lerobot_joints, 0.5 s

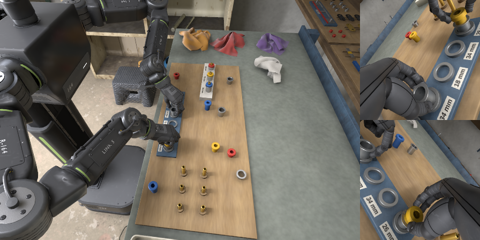R joints 83 58 -103 131 36 -57 68, 451 -134 930, 6 3 -100, 92 38 7, 23, tips 12 21 104, 20 58 105, 5 57 105, -8 35 47, -18 35 43. L joints 86 36 -110 123 34 -59 78, 450 29 908, 4 -2 -100, -88 48 -4, 19, tips 12 -23 104, 20 -54 105, 5 -54 105, -8 -35 47, -18 -35 42. Torso joints 739. Base. Camera 554 -509 1539, -9 61 -79, 99 12 -2
{"right_j1.pos": 82.7, "right_j2.pos": 57.7, "right_j3.pos": -103.3, "right_j4.pos": 131.0, "right_j5.pos": 35.5, "right_j6.pos": -56.9, "right_j7.pos": 68.4, "right_grip.pos": 29, "right_thumb_x.pos": 12.3, "right_thumb_y.pos": 21.4, "right_thumb_z.pos": 104.4, "right_index_x.pos": 19.9, "right_index_y.pos": 57.5, "right_index_z.pos": 105.4, "right_middle_x.pos": 5.4, "right_middle_y.pos": 56.7, "right_middle_z.pos": 105.4, "right_ring_x.pos": -8.5, "right_ring_y.pos": 35.3, "right_ring_z.pos": 47.1, "right_little_x.pos": -18.3, "right_little_y.pos": 35.0, "right_little_z.pos": 43.1, "left_j1.pos": 86.4, "left_j2.pos": 35.8, "left_j3.pos": -110.1, "left_j4.pos": 122.9, "left_j5.pos": 34.3, "left_j6.pos": -58.7, "left_j7.pos": 78.4, "left_grip.pos": 23, "left_thumb_x.pos": 12.4, "left_thumb_y.pos": -22.5, "left_thumb_z.pos": 104.0, "left_index_x.pos": 19.5, "left_index_y.pos": -54.0, "left_index_z.pos": 105.1, "left_middle_x.pos": 4.7, "left_middle_y.pos": -54.0, "left_middle_z.pos": 104.9, "left_ring_x.pos": -8.2, "left_ring_y.pos": -35.4, "left_ring_z.pos": 47.2, "left_little_x.pos": -18.4, "left_little_y.pos": -35.3, "left_little_z.pos": 42.5, "t1.pos": 739.0, "forward.pos": 0.0, "left.pos": 0.0, "turn_left.pos": 0.0}

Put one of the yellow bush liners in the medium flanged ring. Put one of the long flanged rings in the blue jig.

{"right_j1.pos": 81.2, "right_j2.pos": 57.4, "right_j3.pos": -103.6, "right_j4.pos": 130.3, "right_j5.pos": 33.7, "right_j6.pos": -56.3, "right_j7.pos": 69.0, "right_grip.pos": 10, "right_thumb_x.pos": 14.2, "right_thumb_y.pos": 34.4, "right_thumb_z.pos": 100.4, "right_index_x.pos": 19.6, "right_index_y.pos": 51.6, "right_index_z.pos": 103.5, "right_middle_x.pos": 5.4, "right_middle_y.pos": 50.0, "right_middle_z.pos": 103.3, "right_ring_x.pos": -8.6, "right_ring_y.pos": 35.2, "right_ring_z.pos": 46.9, "right_little_x.pos": -18.0, "right_little_y.pos": 35.1, "right_little_z.pos": 43.2, "left_j1.pos": 86.4, "left_j2.pos": 35.8, "left_j3.pos": -110.1, "left_j4.pos": 122.8, "left_j5.pos": 34.3, "left_j6.pos": -58.6, "left_j7.pos": 78.4, "left_grip.pos": 5, "left_thumb_x.pos": 13.1, "left_thumb_y.pos": -34.5, "left_thumb_z.pos": 101.0, "left_index_x.pos": 18.7, "left_index_y.pos": -47.5, "left_index_z.pos": 103.3, "left_middle_x.pos": 4.6, "left_middle_y.pos": -48.6, "left_middle_z.pos": 103.0, "left_ring_x.pos": -8.3, "left_ring_y.pos": -34.7, "left_ring_z.pos": 48.0, "left_little_x.pos": -18.2, "left_little_y.pos": -35.3, "left_little_z.pos": 42.4, "t1.pos": 739.0, "forward.pos": 0.1, "left.pos": 0.1, "turn_left.pos": 0.0}
